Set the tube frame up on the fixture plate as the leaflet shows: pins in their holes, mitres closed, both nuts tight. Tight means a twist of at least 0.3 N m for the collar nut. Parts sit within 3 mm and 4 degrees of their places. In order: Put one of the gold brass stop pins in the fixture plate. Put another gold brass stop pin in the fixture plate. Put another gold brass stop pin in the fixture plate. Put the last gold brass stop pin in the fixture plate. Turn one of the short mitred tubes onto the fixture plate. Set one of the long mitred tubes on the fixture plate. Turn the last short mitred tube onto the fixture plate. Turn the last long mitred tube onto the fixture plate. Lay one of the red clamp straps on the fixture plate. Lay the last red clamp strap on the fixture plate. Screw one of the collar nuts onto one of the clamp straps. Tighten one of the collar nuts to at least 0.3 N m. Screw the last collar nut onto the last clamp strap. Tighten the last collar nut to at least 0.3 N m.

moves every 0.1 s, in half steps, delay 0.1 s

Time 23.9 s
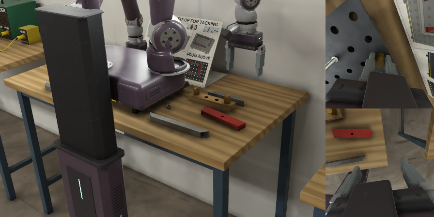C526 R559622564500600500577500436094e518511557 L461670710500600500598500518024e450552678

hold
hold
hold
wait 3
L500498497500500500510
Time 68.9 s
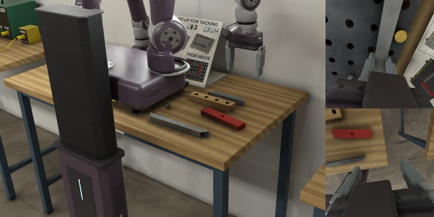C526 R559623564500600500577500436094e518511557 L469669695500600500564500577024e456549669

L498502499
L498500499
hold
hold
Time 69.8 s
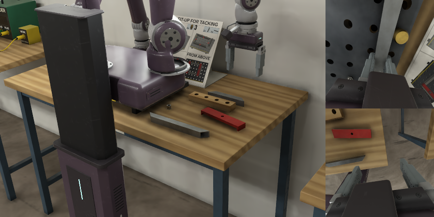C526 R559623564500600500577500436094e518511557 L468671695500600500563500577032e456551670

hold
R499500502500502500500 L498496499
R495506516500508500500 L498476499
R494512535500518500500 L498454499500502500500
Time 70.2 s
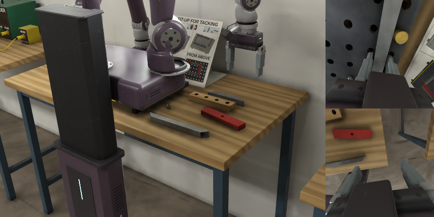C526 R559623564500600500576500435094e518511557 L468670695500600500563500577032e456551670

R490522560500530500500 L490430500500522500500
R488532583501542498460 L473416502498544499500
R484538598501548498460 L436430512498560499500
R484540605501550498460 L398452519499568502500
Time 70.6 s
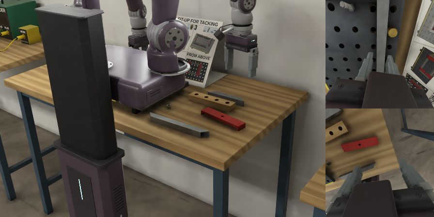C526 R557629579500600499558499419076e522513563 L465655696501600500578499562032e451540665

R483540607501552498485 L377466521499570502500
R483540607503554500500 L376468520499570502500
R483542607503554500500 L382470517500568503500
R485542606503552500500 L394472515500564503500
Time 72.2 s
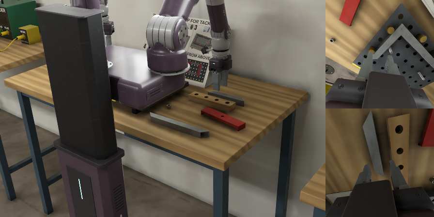C526 R549671645500600499436499423046e532553614 L425644703500600500599500484032e426530663

hold
R500498497
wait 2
R502498497
R504498495 L502498497
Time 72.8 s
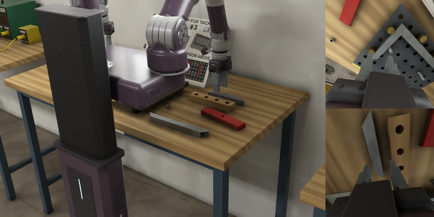C526 R549671645500600499436500423046e532554614 L425644703500600500599500484032e426531663

hold
hold
hold
R504512501500500500491
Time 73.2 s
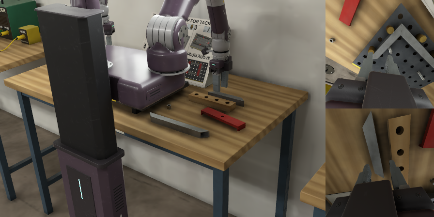C526 R550671645500600500437500423046e533554614 L426644703500600500599500484032e426531663

R508526503
R508532506503502500500
R505534504
R503530500
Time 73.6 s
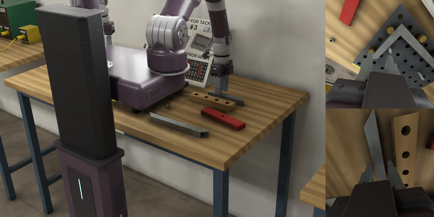C526 R551676646500600500436500423037e534558616 L426644703500600500599500484032e426530663

R501524498
R501516498
R500508497
hold
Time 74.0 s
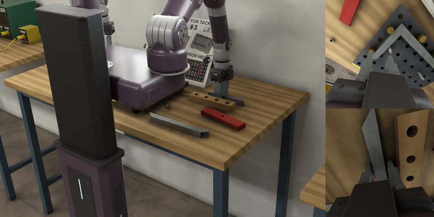C526 R551681646500600500436500423037e535563617 L426644703500600500599500484032e426530663

R500498497
R500498497500500500463
hold
hold
hold
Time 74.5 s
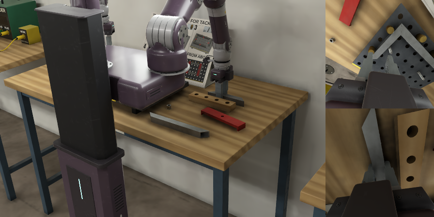C526 R551681646500600500436500423025e535564617 L426644703500600500599500484032e426530663

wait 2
R501478498
R501456498
R501432498
R500416497500498500500
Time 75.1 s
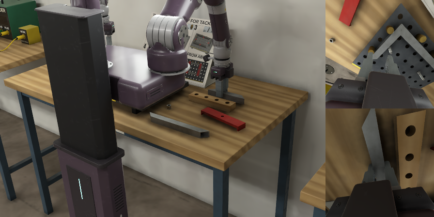C526 R551677646500600500436500423025e534560616 L426644703500600500599500484032e426530663

R498402499500484500500
R493404500499468502500
R459428505499452502500
R420458510500440500500
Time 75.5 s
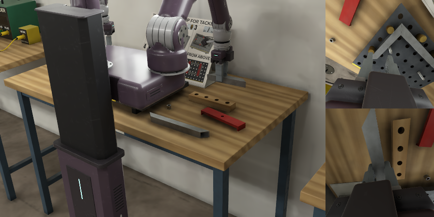C526 R551659646500600501445501417025e531546610 L426644703500600500599500484032e426530663

R393482513498436499500
R383494513499436502500
R382500514499436502500
R382500514499436502500
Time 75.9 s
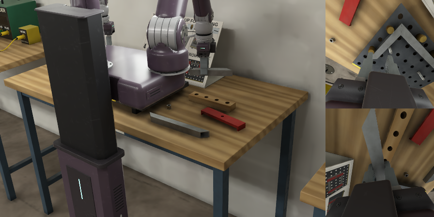C526 R531654649500600500486500401025e518540612 L425644703500600500599500484032e426530663

R382500514500436503500
R380500513500436503500
R380500513502438501500
R382500514502438501500
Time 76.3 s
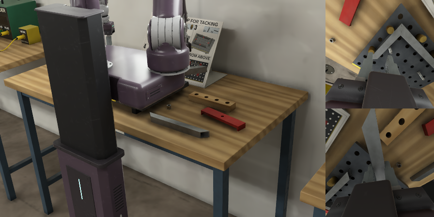C526 R506655653500600500532500405025e503540615 L426644703500600500599500484032e426530663

R388500514500440503500
R399500512499446502500
R424500508500460500500
R449498505502474501500
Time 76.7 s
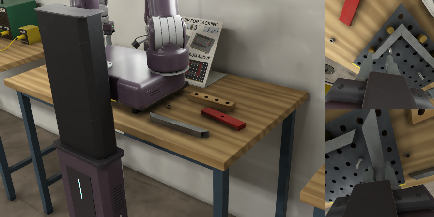C526 R482655656500600499569499427025e489542616 L425644703500600500599500484032e426530663

R474498501502486501500
hold
hold
hold
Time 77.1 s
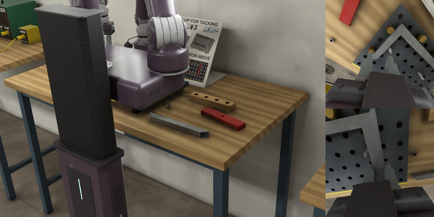C526 R475655657500600500577500436025e485543616 L426644703500600500599500484032e426530663

R499508502
R500520503503500500500
R500534500
R500542500
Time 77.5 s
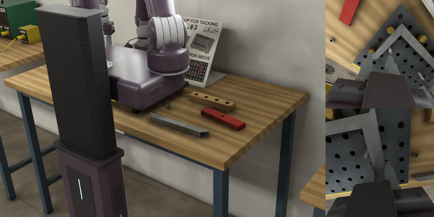C526 R475658658500600500577500436025e485545617 L425644703500600500599500484032e426530663

R500538497
R498528499
R497520500
R494516501
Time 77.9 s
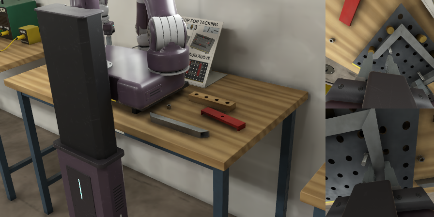C526 R475666658500600501577500436025e484551620 L426644703500600500599500484032e426530663

R497510500
R498506499502500501500
R500506497
R501504498
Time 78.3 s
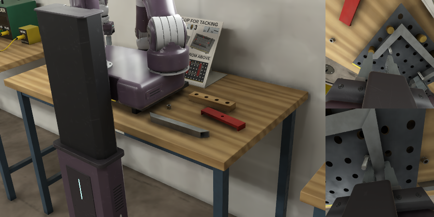C526 R475669659500600501577501436025e483554621 L425644703500600500599500484032e426530663

R501500498
R500498497
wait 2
R500500497500500500510
R500500497500500500508
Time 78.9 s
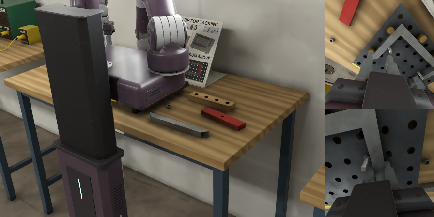C526 R475670659500600501577501436025e483555622 L426644703500600500599500484032e426530663

hold
hold
R502490497
R502474497
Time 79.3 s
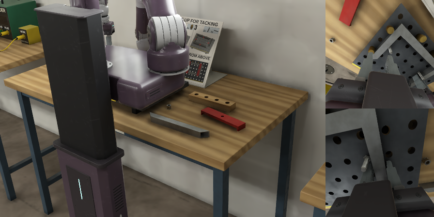C526 R474670659500600501577501436033e483555622 L426644703500600500599500484032e426530663

R500454497500500500513
R498440499
R500440497
R500452497
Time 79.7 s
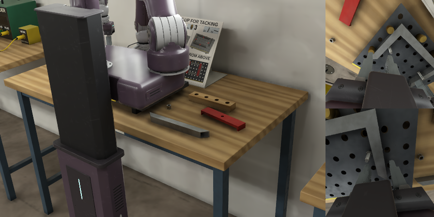C526 R474660659500600501577501436046e484549619 L426644703500600500599500484032e426530663

R500470497497500500500
R501486498
hold
hold
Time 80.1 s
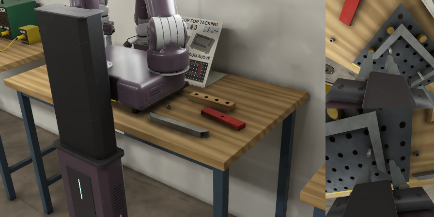C526 R475655659499600500577501436046e484544617 L426644703500600500599500484032e426531663

hold
B498503500
B493511500
B485522500
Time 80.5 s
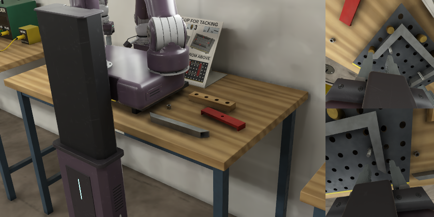C526 R474655659499600500577501436046e484544617 L425644703500600500599500484032e426530663

B477534500
B471543501
B468549501
B466551501
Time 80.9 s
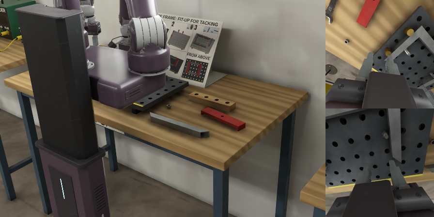C526 R455655660499600500577501436046e468544618 L406644704500600500599500484032e410530664

B466551500
B468547500
B472541501
B478532501
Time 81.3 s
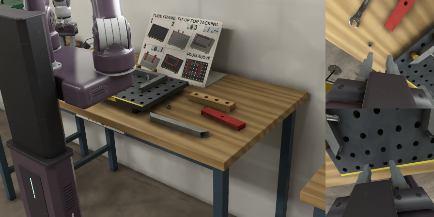C526 R430655663500600500577500436046e443544621 L381644707500600500599500484032e385530667

B486521500
B494509500
hold
hold
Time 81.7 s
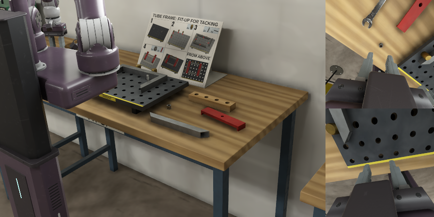C526 R421655664500600500577500436046e432544622 L371644708500600500599500484032e373530668

hold
hold
hold
hold
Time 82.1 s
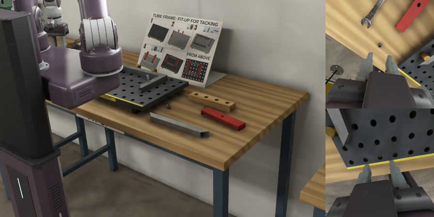C526 R422655664499600500577500436046e432544622 L372644708500600500599500484032e373531668

hold
hold
R516498482500508500500
R531498466500518500500
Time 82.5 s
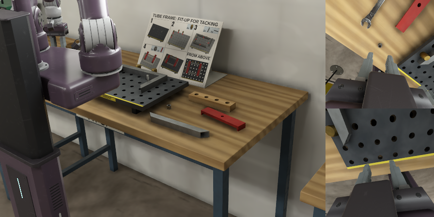C526 R422655664499600500577501436046e432544622 L373644708500600500599500484032e373530668

R553498442500532500500
R572500427500542500500
R583498415500548500500
R589498411498550499500
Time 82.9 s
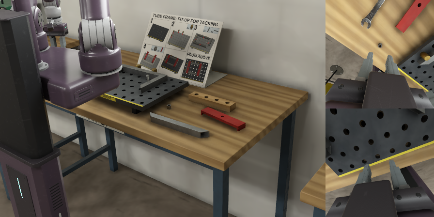C526 R434656651499600501559501419046e438539618 L372644708500600500599500484032e373530668

R588500409498552499500
R587500410498552499500
R587500410500552497500
R588500409500552497500
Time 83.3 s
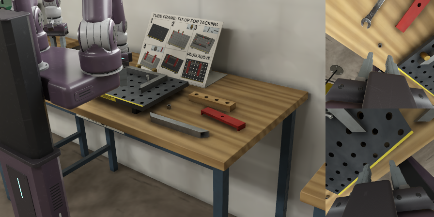C526 R453656633499600501525501403046e450533611 L372644708500600500599500484032e373531668

R588500409498550499500
R588500409498550499500
R588500409498552499500
R588500409498552499500
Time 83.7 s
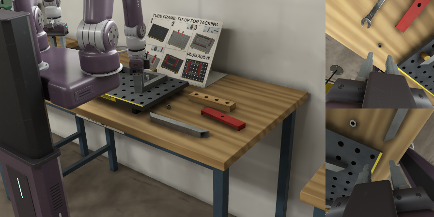C526 R471656614499600501488501401046e464531603 L372644708500600500599500484032e373531668

R588504409498552499500
R584514411498552499500e588508459
R558542436498550499500
R527570463500544497500
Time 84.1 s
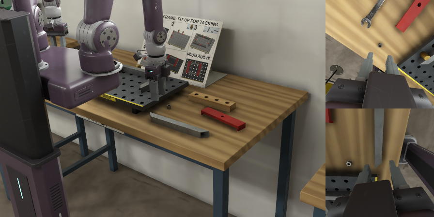C526 R489657597499600500451500413046e479531590 L372644708500600500599500484032e373530668

R505572486501528498500
R498550496
R498524499
hold
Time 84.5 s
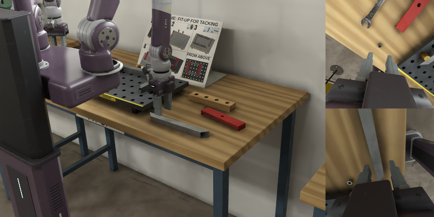C526 R491670594499600500438500422046e490543593 L373644708500600500599500484032e373530669

R498500499
hold
R504502498500500500491
R515510494
